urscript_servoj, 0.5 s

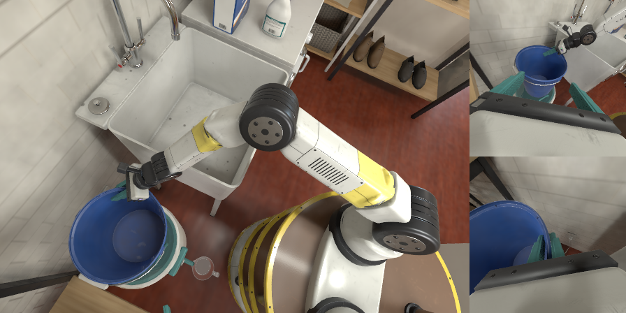R joints 2 68 12 83 129 12 13, 811 53 222, 57 45 -69, 60 -80 -3, 16. L joints 45 30 -1 128 79 55 19, 523 287 393, 63 -58 -51, -68 -73 0, 110. Camera 477 92 1038, 3 -40 -92, -90 -40 14
servoj([0.0330, 1.1908, 0.2170, 1.4478, 2.2444, 0.2012, 0.2331]) # right
rq_move(218) # right
servoj([0.7855, 0.5196, -0.0206, 2.2309, 1.3872, 0.9570, 0.3346]) # left
rq_move(0) # left

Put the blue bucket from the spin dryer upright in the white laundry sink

servoj([0.0820, 1.0851, 0.3138, 1.5080, 2.1787, 0.1140, 0.2825]) # right
rq_move(255) # right
